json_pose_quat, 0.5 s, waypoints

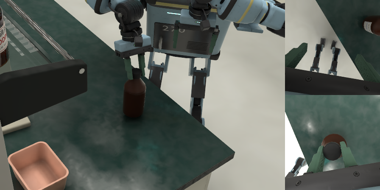R 516 -159 187, 28 20 -94, 59 -81 0, 35. L 433 17 269, 0 0 -100, 0 -100 0, 110. Camera 1653 -64 1067, -76 -4 -65, -12 99 7
{"right": {"position": [0.516, -0.159, 0.187], "rotation": [0.054, -0.937, -0.304, -0.164], "gripper": 0.035}, "left": {"position": [0.433, 0.017, 0.269], "rotation": [0.000, -1.000, -0.001, 0.000], "gripper": 0.110}}

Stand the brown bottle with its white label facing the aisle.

{"right": {"position": [0.521, -0.121, 0.187], "rotation": [0.055, -0.936, -0.304, -0.166], "gripper": 0.001}, "left": {"position": [0.432, 0.017, 0.269]}}
